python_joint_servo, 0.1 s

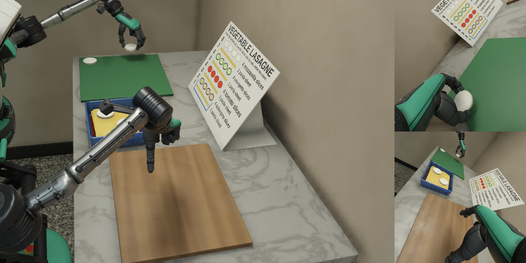R joints 100 75 -64 100 116 -83 -36, 494 -289 161, 0 -1 -100, 42 91 -1, 96, tips 15 -12 123, 24 104 125, 6 106 125, -10 40 66, -21 39 60. L joints 77 68 -37 60 92 -80 -42, 579 540 82, 1 0 -100, -88 47 -1, 47, tips 15 -15 125, 24 -77 126, 6 -78 125, -10 -41 61, -21 -40 55. Torso joints 162. Base. Camera 317 -1045 771, 28 77 -57, 95 -30 6
right.servo_j([1.747, 1.303, -1.112, 1.750, 2.018, -1.454, -0.626])
right.gripper.move(0.096)
right.move_thumb(0.015, -0.012, 0.123)
right.move_index(0.024, 0.104, 0.125)
right.move_middle(0.006, 0.106, 0.125)
right.move_ring(-0.010, 0.040, 0.066)
right.move_little(-0.021, 0.039, 0.060)
left.servo_j([1.337, 1.194, -0.651, 1.049, 1.612, -1.405, -0.740])
left.gripper.move(0.047)
left.move_thumb(0.015, -0.015, 0.125)
left.move_index(0.024, -0.077, 0.126)
left.move_middle(0.006, -0.078, 0.125)
left.move_ring(-0.010, -0.041, 0.061)
left.move_little(-0.021, -0.040, 0.055)
torso.move(0.162)
base.move(0.000, 0.000, 0.000)

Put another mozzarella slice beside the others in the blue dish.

right.move_index(0.024, 0.106, 0.125)
right.move_middle(0.006, 0.107, 0.125)
left.servo_j([1.342, 1.220, -0.634, 1.175, 1.617, -1.439, -0.648])
left.gripper.move(0.032)
left.move_thumb(0.016, -0.020, 0.124)
left.move_index(0.023, -0.074, 0.125)
left.move_middle(0.006, -0.076, 0.125)
